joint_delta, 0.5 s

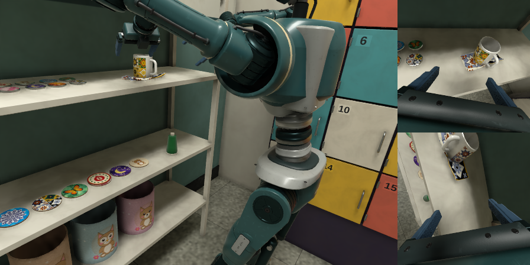R joints 134 52 -125 115 79 -46 -26, 545 -188 1214, 70 23 -67, 69 0 72, 110. L joints 126 49 -114 114 -103 49 52, 542 142 1220, 69 -29 -66, -39 -92 0, 110. Torso joints 479. Camera -219 771 1302, 54 -76 -36, -79 -60 7

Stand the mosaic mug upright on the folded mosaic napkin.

done
